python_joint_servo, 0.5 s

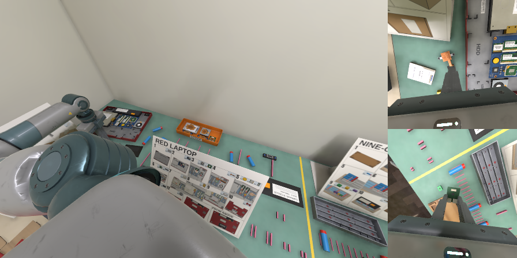R joints 99 78 -119 131 -102 74 -18, 403 -412 94, 0 0 -100, 95 -31 0, 32. L joints 113 133 -114 109 -107 89 101, 129 722 58, 0 0 -100, 85 53 0, 0. Torso joints 735. Base. Head 40 49. Camera 111 51 658, 50 43 -75, 64 -76 0
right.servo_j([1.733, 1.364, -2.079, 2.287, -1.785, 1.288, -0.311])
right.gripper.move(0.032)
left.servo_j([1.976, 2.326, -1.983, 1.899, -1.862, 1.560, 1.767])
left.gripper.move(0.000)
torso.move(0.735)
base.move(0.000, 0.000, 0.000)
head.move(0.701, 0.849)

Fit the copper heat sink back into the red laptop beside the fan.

right.gripper.move(0.000)
left.servo_j([1.981, 2.332, -2.006, 1.894, -1.876, 1.536, 1.763])
left.gripper.move(0.028)
